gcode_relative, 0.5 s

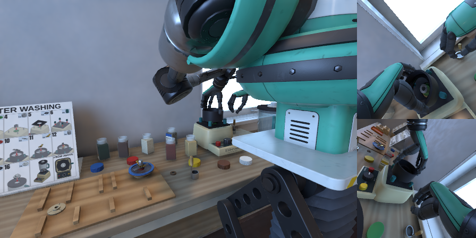R 540 -271 150, 12 24 -96, 42 87 26, 10, tips 15 35 124, 21 59 125, 4 60 125, -12 60 122, -27 62 109. L 523 -120 171, -1 4 -100, -100 2 1, 96, tips 15 12 123, 21 -101 125, 4 -102 125, -12 -98 122, -27 -95 107. Base. Camera -214 372 343, 90 -36 -24, -38 -92 -3

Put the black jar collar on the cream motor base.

T1 G91 G1 X0.0 Y0.0 Z0.0 A0.0 B0.0 C0.0 S9.8
T2 G91 G1 X-0.1 Y0.9 Z-7.8 A0.0 B0.0 C0.0 S83.3
